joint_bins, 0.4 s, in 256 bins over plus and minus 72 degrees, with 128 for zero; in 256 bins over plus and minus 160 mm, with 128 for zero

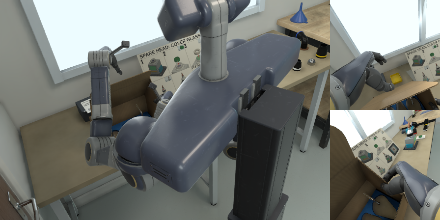R joints 16 1 -35 107 -58 -79 134, 500 -264 1016, 84 -11 -52, -13 -99 0, 0, tips 14 37 124, 19 49 123, 6 49 124, -10 43 56, -22 41 51. L joints -11 64 -30 75 29 -67 29, 603 -156 1228, 18 -49 -86, -86 35 -38, 73, tips 15 -3 125, 24 -91 125, 7 -91 125, -10 -40 66, -21 -39 59. Torso joints 682. Base. Camera -278 492 1807, 55 -56 -62, -77 -63 -11

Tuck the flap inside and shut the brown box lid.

128 128 128 128 128 128 128 0 128 128 128 128 128 128 128 128 128 128 128 128 128 128 128 129 119 125 136 127 130 123 193 128 128 128 128 128 128 128 128 128 128 128 128 128 128 128 128 128 128 128
